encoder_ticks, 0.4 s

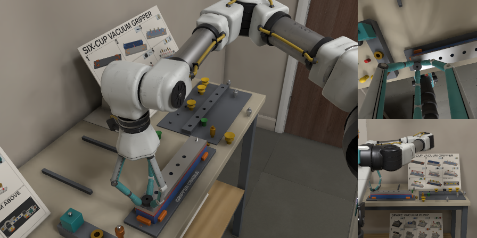R joints 107 33 -97 126 99 -84 -133, 465 -31 66, -5 0 -100, -71 -70 3, 23, tips 0 -19 199, 16 8 199, -14 10 200. Torso joints 255. Base. Camera 149 383 659, 39 -71 -59, -88 -47 -2
3269,2427,948,3486,3174,1092,537,23,0,-19,199,16,8,199,-14,10,200,255,0,0,2048

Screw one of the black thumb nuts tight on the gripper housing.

3295,2422,919,3483,3186,1118,1191,6,0,-6,195,-3,-1,193,0,-1,193,255,0,0,2048
